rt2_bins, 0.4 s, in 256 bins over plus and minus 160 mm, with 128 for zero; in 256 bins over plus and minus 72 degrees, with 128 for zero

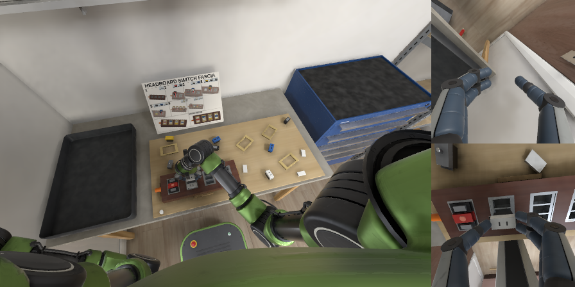R 399 34 103, 0 -1 -100, -1 -100 1, 40, tips 0 -29 145, 12 28 146, -12 28 146. L 159 570 248, 2 24 -97, -75 64 14, 40, tips 0 29 146, 12 -28 147, -12 -28 147. Base. Head -14 59. Camera 98 -15 879, 50 -12 -86, -24 -97 0

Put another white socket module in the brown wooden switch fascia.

0 128 128 127 128 128 128 204 128 128 129 128 128 128 128 128 128 128 128 128 128 128 128 174 128 128 128 128 128 128 128 128 128 128 128 128 128 128
